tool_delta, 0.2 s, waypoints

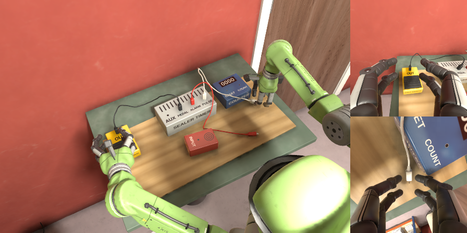R 267 915 756, -9 99 7, 2 -7 100, 26, tips 18 -21 147, 18 21 146, -18 21 146, -18 -21 147. L -254 746 485, -33 32 89, 94 0 34, 49, tips 18 33 147, 18 -32 147, -18 -33 147, -18 32 147. Base. Camera 956, -6 80 60, 100 8 0

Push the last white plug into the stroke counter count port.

R500499513500500500500t500499500i500500500m500500500r500500500 L500500500500500500501t500500500i500500500m500500500r500500500 B500500500
